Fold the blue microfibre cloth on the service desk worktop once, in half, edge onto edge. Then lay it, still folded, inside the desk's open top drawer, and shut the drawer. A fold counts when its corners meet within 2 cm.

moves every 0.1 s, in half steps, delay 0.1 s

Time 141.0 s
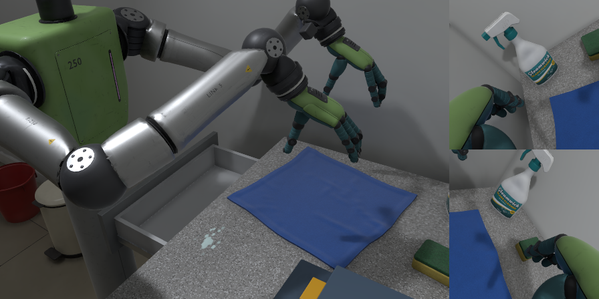C532 R537596415500600501599500487096t515488623i521606624m504606625r487607622l472604602e447576370 L564594462500600500410500543096t515512623i521394624m504394625r487393622l472396602e509600530

hold
Le496510484
Le488526461
L500500498e483536443
Le480534438
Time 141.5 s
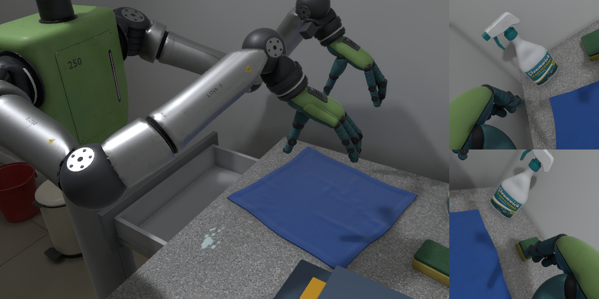C532 R537596415500600501599500487096t515488623i521606624m504606625r487607622l472604602e447576370 L564594462500600500410500543096t515512623i521394624m504394625r487393622l472396602e508603526

Le478530436
Le476524434
Le476518438
hold
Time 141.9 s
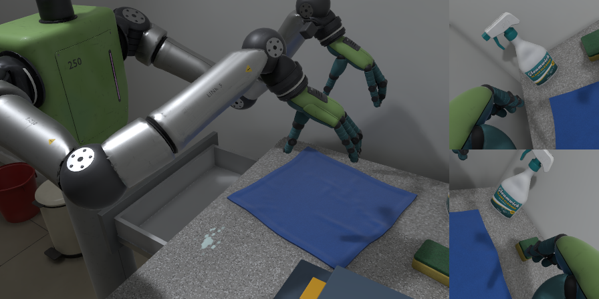C532 R537597415500600501599500487096t515488623i521606624m504606625r487607622l472604602e447576370 L564594462500600499410500543096t515512623i521394624m504394625r487393622l472396602e504609512

hold
hold
hold
R489510509500508500500t500501501i500499501m500498500r500498500l500499501 L497508506498506496500t500499500i500501500m500502500r500502500l500501501e498512518
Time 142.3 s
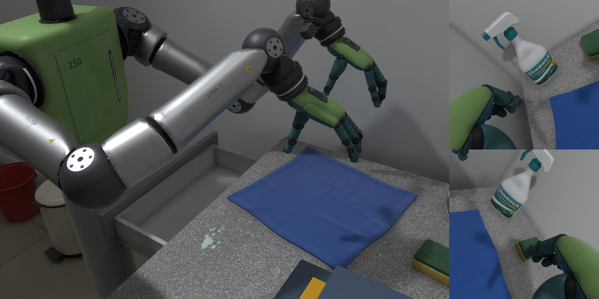C532 R537596415500600501599500487096t515488623i521606624m504606625r487607622l472604602e447576370 L564594462500600500410500543096t515512623i521394624m504394625r487393622l472396602e502610508

R478518520498518500500t500507501i500493501m500493500r500493500l500495503 L491516513493514493500t500493501i500507501m500507500r500507500l500505503e494524541
R471524529498522502500t500511501i500488501m500488500r500488500l500492504 L488522519489516493500t500489501i500512501m500512500r500512500l500508504e488534543
R467528531498522502500t500515501i500486501m500488500r500488500l501492504 L488526521489516495500t500485501i500514501m500512500r500512500l500508504
R461534534498522502500t500513500i500488500m500488500r500488500l501492504 L486530523489516495500t500487500i500512500m500512500r500512500l501508504
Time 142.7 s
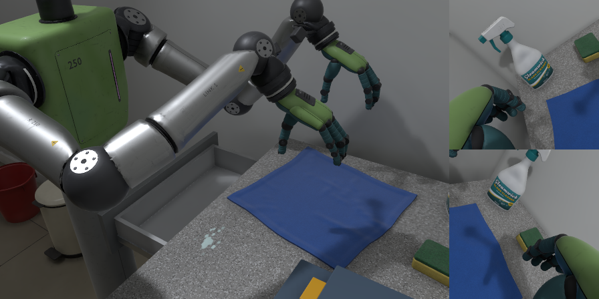C532 R532601419499600500597501475085t515497624i521596626m504597625r487597622l472598606e448578370 L563597465504600494414506551084t515503624i521404625m504403625r488403622l472402606e501615514

R459534536498520502500t500512500i500489500m500488500r500488500l500492503 L485530528489516495500t500488500i500511500m500512500r500512500l501507503
R461534536498520502500t500513500i500490500m500488500r500488500l500491502 L485532528490516497500t500487500i500511500m500512500r500512500l501510502
R461534536498520502500t500513500i500489500m500488500r500488500l500488501 L484534526492514497500t500487500i500512500m500512500r500512500l500512501
R463536534500520502500t500511500i500488500m500488500r500488500l500487500 L484536526494512499500t500489500i500512500m500512500r500512500l499511500
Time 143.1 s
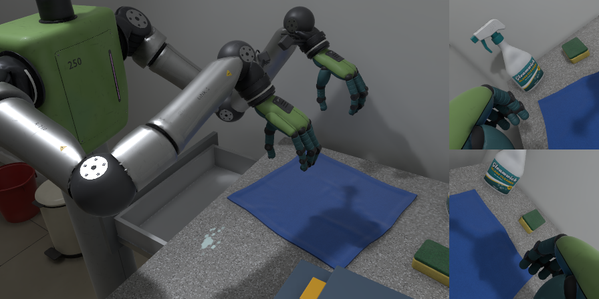C532 R524608427498600499592501460054t515513624i521581626m504582625r488582622l472587609e449582372 L559604471506599486421513560053t515487624i521419626m504418625r488418622l473414610e495624521

R463536534500518502500t500509500i500488500m500488500r500488500l500489500 L484538526498510500500t500491500i500512500m500512500r500512500l499510500
R461538534500514502500t500508500i500494500m500495500r500495500l500490500e506520516 L483540528502506504500t500492500i500506500m500505500r500505500l500510500
R463538532500512500500t500502500i500496500m500495500r500495500l500495500e505506508 L481542528507502505500t500498500i500504500m500505500r500505500l500504500
R463540532502512500500t500503500l500496500e504490502 L479546528511498507500t500497500l500504500
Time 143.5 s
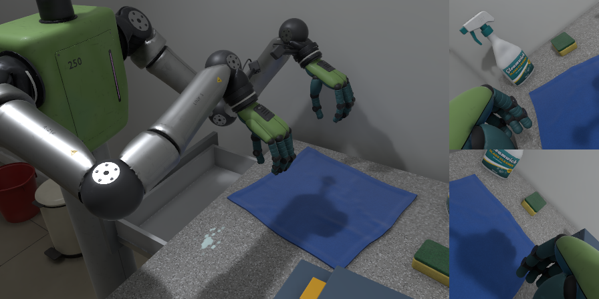C532 R515616434498600499586502449031t515524624i521569626m504570625r488570622l472572609e450587376 L556612476505599485425513564030t515476625i521431626m504430625r488429622l472427610e489630527

R463538532502512500500t500503499i500495499r500498500e506478501 L479546528515498507500t500497499i500504499
R463536532502512500500t500501500i500499500e508474503 L479546528515498507500t500499500i500501500
R463538530502512500500t500501500e511474507 L478546526513498509500t500499500
R468534527502510498500e511478509 L480544524513498509500
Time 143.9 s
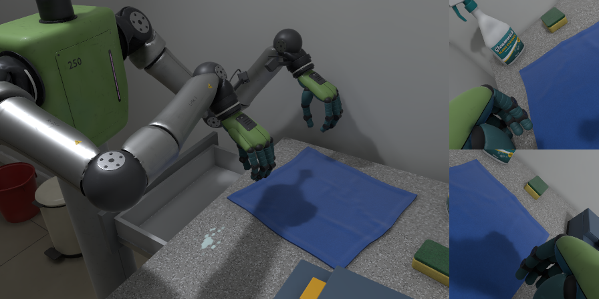C532 R507624441498600501581502441026t515526624i521566625m504568625r488568622l472570609e451584377 L551623483500600495423503564025t515474624i521434625m504432625r488432622l472430610e485634532

R472530523504510498500e511482511 L484538522515498507500i500499500
R476526520504512500500e511484513 L486532519515498507500
R481520514502510500500e509496513 L489524513511500507500
R491510507500506500500 L493516509507500505500
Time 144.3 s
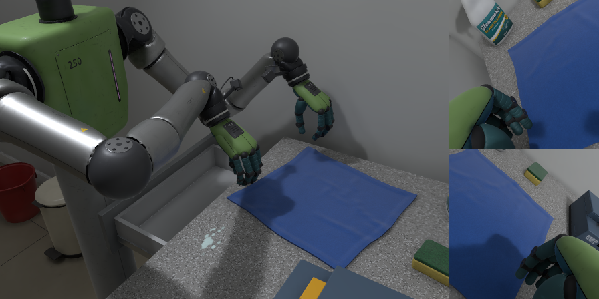C532 R501631446500600503575502434026t515527624i521567626m504568625r488568622l472570609e454579379 L547630488494600505422492563026t515474624i521433626m504432625r488432622l472430610e481636536

R496504502
hold
hold
R502504500 L500504500500502500500
R506530503498504498500 L502528502497516494500
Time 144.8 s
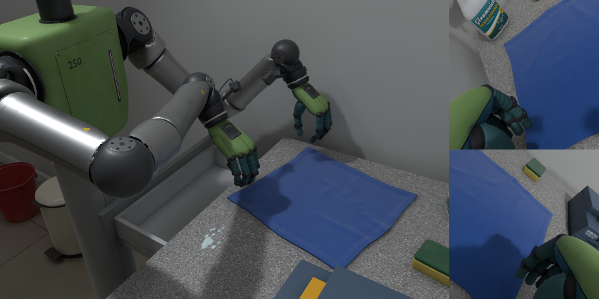C532 R500632446500600503574502433026t515527624i521567626m504568625r488568622l472570609e454580380 L546632489493599507423490563026t515474624i521433626m504432625r488432622l472430610e481637537

R511556509494508499500 L504556504495530488500
R511562511494508499500 L505564506493536487500
R509556507494508497500 L502556504493534489500
R504536504 L502536502495520492500
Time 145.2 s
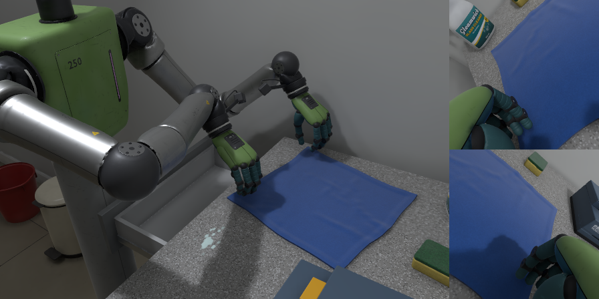C532 R502641448501600500571500430026t515527624i521567626m504568625r488568622l472570609e456585384 L547641489500600505435497576026t515474624i521432626m504432625r488432622l472430610e475640542

R502516502 L502516502
R500508500 L500508500
R500508500 L500508500
R500508500 L500508500
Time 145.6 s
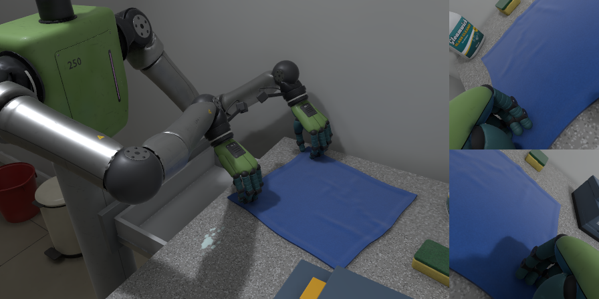C532 R503646448502600499570498428026t515527624i521567626m504568625r488568622l472570609e456588386 L548646489504600502442501582026t515474624i521433625m504433625r488432622l472430610e472641545

L500508500500500502500
hold
Rt501499501
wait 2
Rt501502500i500496500m500497500r500497500l500497500 Lt500498500i500502500m500503500r500503500l500503500
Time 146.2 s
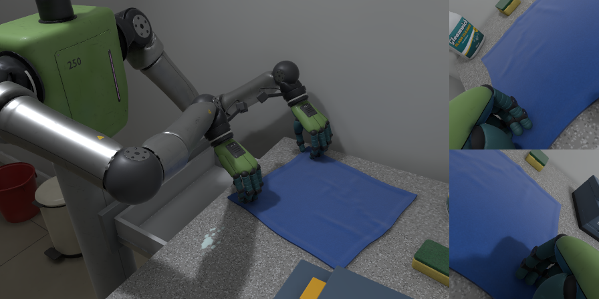C532 R503646448502600499570498428025t515527625i521567626m504568625r488568622l472570609e456588386 L548646489504600502442501582026t515474624i521433625m504433625r488432622l472430610e472641545

Rt501505500i500494500m500495500r500495500l500495500 Lt500495500i500505500m500505500r500505500l500505500
Ri500494500m500495500r500495500l500495500 Lm500505500r500505500l500506500
Rt500505500i500493500m500495500r500495500l500494500 Lt500495500i500505500m500505500r500505500l500506500
R500506498t500505500i500493500m500495500r500495500l500494500 Lt500496500i500505500m500505500r500505500l500506500
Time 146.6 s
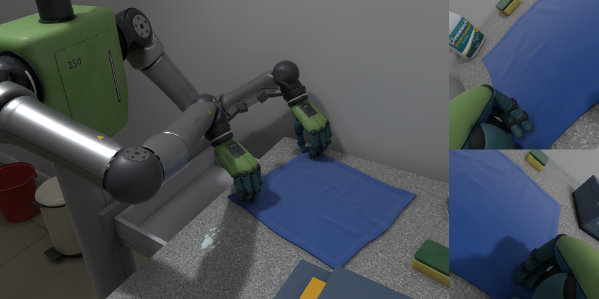C532 R503646448502600499570498428017t515530625i521562626m504563625r488563622l472565609e456588386 L548646489504600502442501582018t515470624i521437625m504437625r488437622l472435610e472641545

Rt500505500i500493500m500495500r500495500l500494500 L500510500t500496500i500505500m500505500r500505500l501506500
Rt500506500i500492499m500495500r500494500l500494500 Lt500495500i500505500m500505500r500505500l501506500
Rt500506500i500492499m500495500r500494500l500494500 L498508502t500495500i500505500m500505500r500505500l500506500
Rt500507500i500492499m500495500r500494500l501494500 Lt500495500i500505500m500505500r500505500l500506500
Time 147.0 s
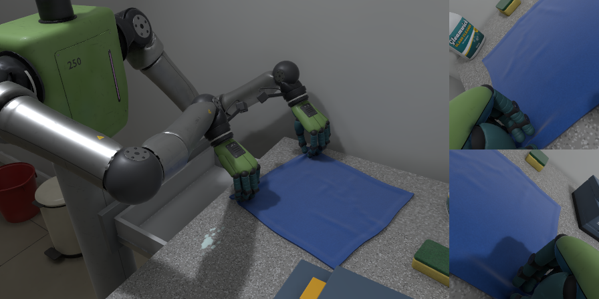C532 R503646448502600499570498428006t515535625i521554626m504557625r488556622l472557609e456588386 L548646489504600502442501582008t515466625i521442625m504443626r488443622l473443610e472641545

R500508500i500493498m500495500r500494500l501494500 Lt500495500i500506500m500506500r500505500l500506500
Rt500502499m500494500r500494500l501495500 Lt500494500i500506500m500506500r500506500l500506499
R500508498i499498499m500494499r500495500 L500510500t500493499i500507499m500506499r500506500
Rt501507498i499498499m500499499 Li500504499m500503499
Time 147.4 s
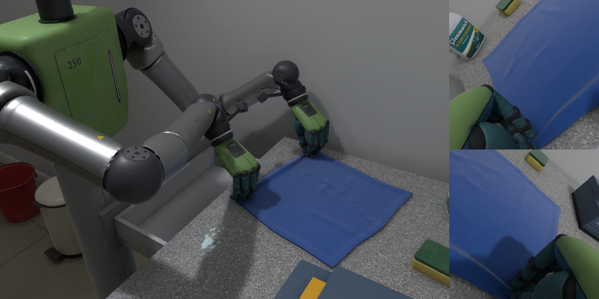C532 R503646448502600499570498428001t514535626i522551626m504552626r487549622l473550610e456588387 L548646489504600502442501582001t515463626i521447626m504448627r487450622l472450609e472641545

Rt502516496i499494498m500498498 Lt501485495i499508497m500505497
R498506498t503524492i499489496m500496497 L498508502t502477492i499512496m501507497
Rt503527490i499486495m501494497 Lt503472489i499514494m501508496
hold
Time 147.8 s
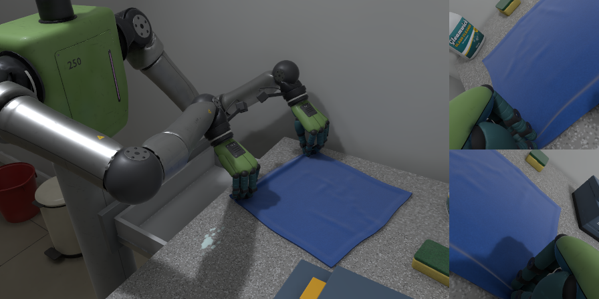C532 R503646448502600499570498428000t514537625i521551626m504552626r487547622l473549610e456588387 L548646489504600502442501582000t515463626i521449626m504450626r488453622l472451609e472641545

R500506498t503527490m501493497
Ri497488495
Rt503527489
Rm500492496
hold
R502504498 L500506498502500502500
R509484491500500502500 L505486489511496507500
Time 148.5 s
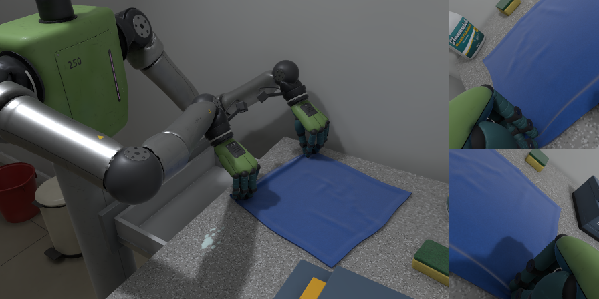C532 R503646448502600499570498428000t514539625i523548625m503552626r487547622l473549610e456588386 L548646489504600502442501582000t517461625i524448626m504451625r488453622l472451609e472641545

R517460484500500504500 L514464479517490512500
R526444475 L523444468513492509500
R531440471502500502500 L527438463504496504500
R535442465e496460478 L531442463494498499500
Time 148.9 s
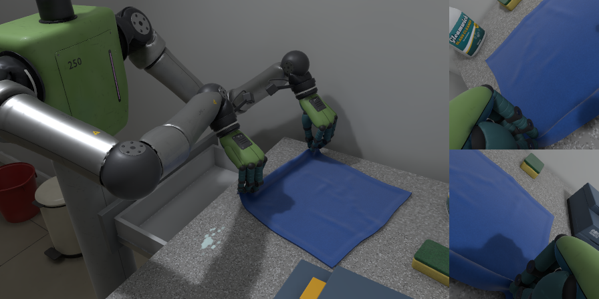C532 R507637444500600499570499428000t514542625i523545624m503553626r487547622l473549610e456584385 L551637485498599511439490579000t517461625i524448626m504451625r488453622l472451609e482636539

R535450465e496462482 L531452465487500495500
R522470478 L520472478489502495500
L507490491
R500500500
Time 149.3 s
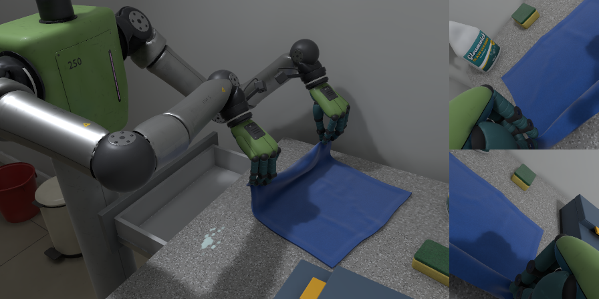C532 R513629439500600500570500428000t514542625i523545624m503553626r487547622l473549610e455577381 L556629478500600505439496579000t517461625i524448626m504451625r488453622l472451609e488631533

R500500500
hold
hold
hold
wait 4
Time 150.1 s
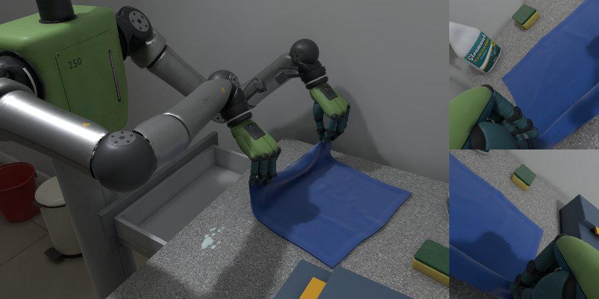C532 R513629439500600500570500428000t514542624i523545624m503553626r487547622l473549610e455578381 L556629478500600505439497579000t517461625i524448626m504451625r488453622l472451609e488631533

hold
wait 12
R520484478 L518484480498502498500
R540468456498500498500 L540468458494504497500
R554466439 L555466441492504497500
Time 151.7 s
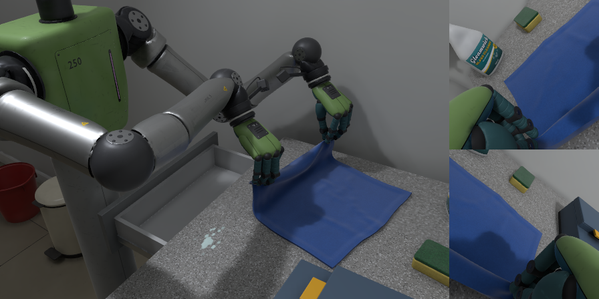C532 R516626436500600499570499428000t514542624i523545624m503553626r487547622l473549610e455577380 L559627475501600503440498580000t517461625i524448626m504451625r488453622l472451609e490630532

R556476436498502498500 L556474436492502497500
R558496432498502496500e491488485 L560494434491502495500
R557516428495500494500e491496485 L560518430491502493500
R552534431495500494500e491512491 L556538434491502491500
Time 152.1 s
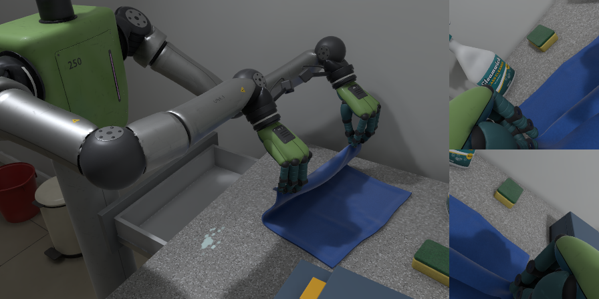C532 R528624421502600498569497428000t514542624i523545624m503554626r487547622l473549610e453573377 L572623461504600497442504581000t517461625i524447626m504451625r488453622l472451609e497621521

R548550435496502496500e493522495 L554548437491500491500
R543558444496502496500e496526500 L549558447491500491500e504490482
R539564448496500496500e498530502 L544564454491500489500e503492490
R530558459497500494500e498528502 L535560467493500489500e500498498
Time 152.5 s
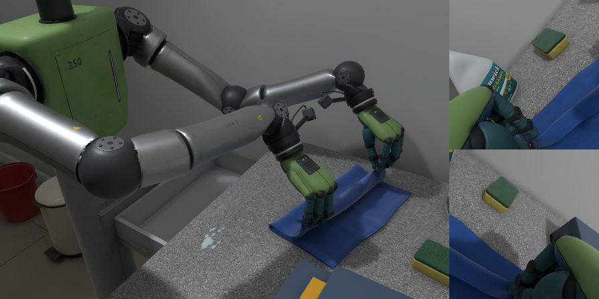C532 R538634408504600494569493427000t514542624i523545624m503554626r487547622l473549610e452577376 L583634448509599491443513581000t517461625i524447626m504451625r488453622l472451609e499617514

R519546472498500496500 L524546476493500489500e500500504
R509526487 L513526491
hold
hold
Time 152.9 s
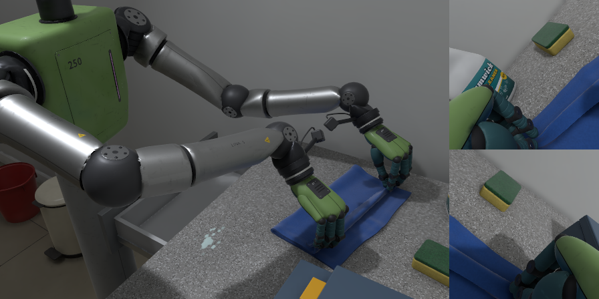C532 R542642403506600493568491428000t514542624i523545624m503554627r487547622l473549610e452581377 L588642444515598488444519581000t517461625i524447626m504451625r488453622l472451609e499617514

hold
Rt503522491 Lt501475490i496515494m500506497
Rt503514494i498497498m501496497r500505500l498504500 Lt500484493i496508496m500500498r499495500l499495501
Rt502497498i499510501m501506498r500510500l498515501 Lt499500498i498494500m500490500r500490500l499487501
Rt501485500i499521502m501511498r499518500l498518500 Lt499512499i499489500m500486500r499482500l500482501
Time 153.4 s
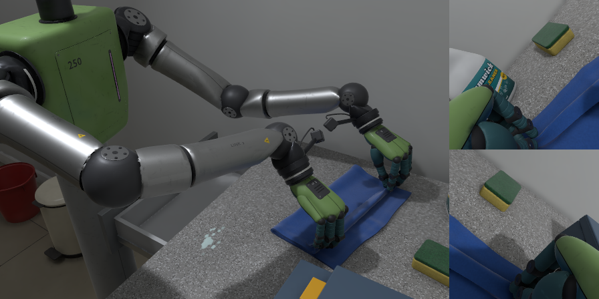C532 R542642403506600493568491428000t514542624i523547624m503554627r487548622l473550609e452581376 L588642443515598487444519581000t516461625i523447627m504451625r487452622l472450609e499617514

Rt501482500i500517501m501513499r500514500l501515500 Lt499515500i499484500m500486500r500487500l501485500
Rt500486501i499514500l501507499 Lt499514500i499490498m500489500r501491500
Rt500495500i499505499m500504500r501505500l501504499 Lt500505500i499496499m500494500r501495500l501496499
Ri499502500m500500501
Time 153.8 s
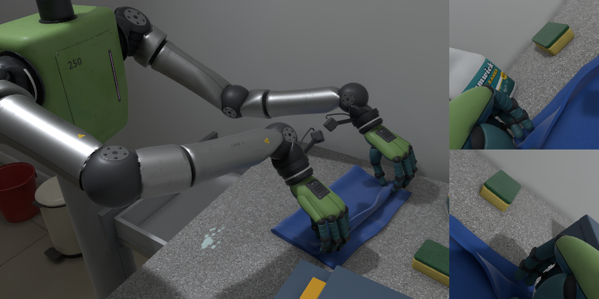C532 R542642403506600493568491428025t515527624i522566626m504567625r487565622l472568610e452581376 L588642444515598488444519581024t515473624i521432626m504435625r487436622l472432610e499617514

Rl501501500
Ri500499500 Lr500499500
hold
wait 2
R498474502 L498474500497500494500
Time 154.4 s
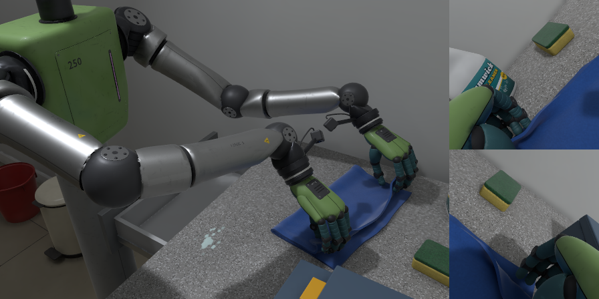C532 R542642403506600493568491428026t515526624i521567625m504567626r488568622l473570609e452581376 L588642444515598488444519581026t515474624i521432625m504432625r488432622l473430609e499617514

R494448505500502500500 L494448505495498488500
R483444516502504500500 L484444520497496490500
R471456529 L475458535502492496500
R458472540502502502500 L466472545504488504500
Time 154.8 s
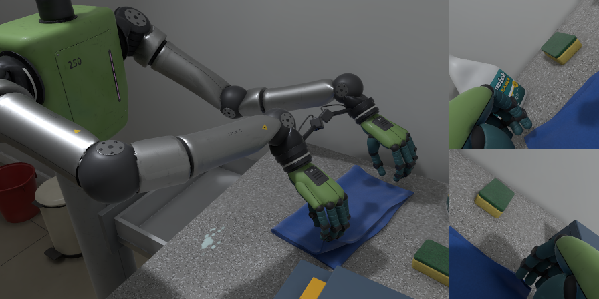C532 R541634405506600494567491427026t515526624i521567625m504567626r488568622l473570609e451578375 L586634445521597486444524579026t515474624i521432625m504432625r488432622l473430609e498619517

R450484547502502502500e497490494 L459484552505486510500
R449498551502500504500e500494498 L457496556507484515500
R451506551504500504500e500502502 L459506554508482519500
R456510544505502506500 L464508548508480521500
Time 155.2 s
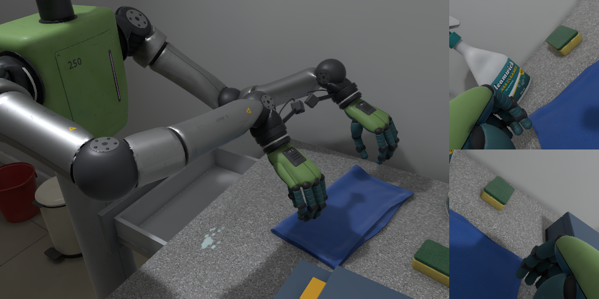C532 R530630414505600495567493426026t515526624i521567625m504567626r488568622l473570609e451576374 L578630456517598491435518574026t515474624i521432625m504432625r488432622l473430609e495624525

R465506533 L474508539508480521500
R482504520502500502500 L486504521506488516500
R495502507
hold
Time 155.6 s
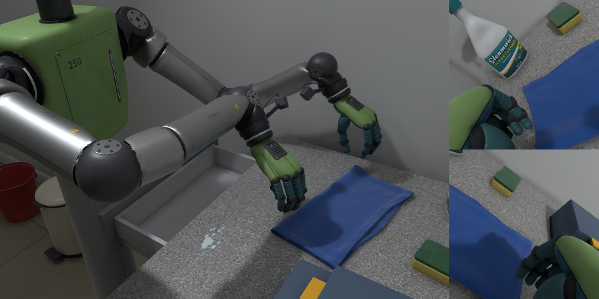C532 R523631422503600497566496425026t515526624i521567625m504567626r488568622l473570609e451578374 L572631465504600497424505565026t515474624i521432625m504432625r488432622l473430609e494625528

hold
R498516500500500502500 L498516498500502500500
R496548500 L494546497500506502500
R496566500500500502500 L491564495502506502500
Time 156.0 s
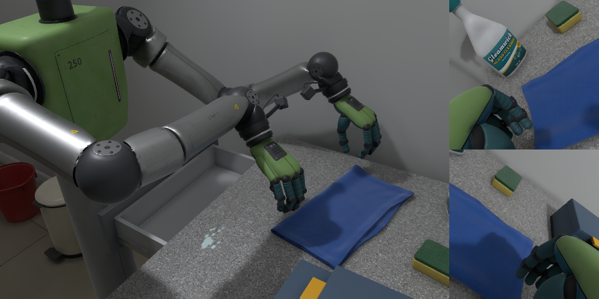C532 R523632422502600498566497425026t515526624i521567625m504567626r488568622l473570609e451578375 L571632465504600498424504565026t515474624i521432625m504432625r488432622l473430609e494625528

R498564500 L491564495502506502500
R498548498 L494548497
R498526500 L498526500500502500500
R500512500 L500512500
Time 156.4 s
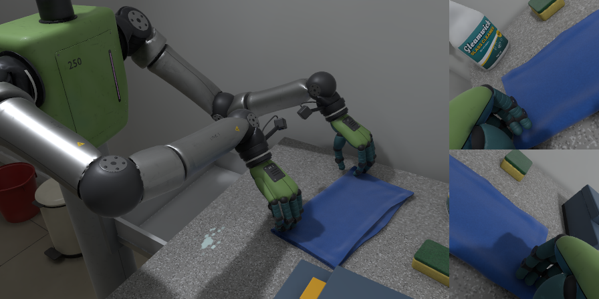C532 R522645422501600498567498425026t515526624i521567625m504567626r488568622l473570609e450586376 L570645464502600499427503569026t515474624i521432625m504432625r488432622l473430609e490629529

R500510500 L500510500m500500501
Li501500500
R498508500502500502500i500501501m500501500 Lm500500501
L498510502
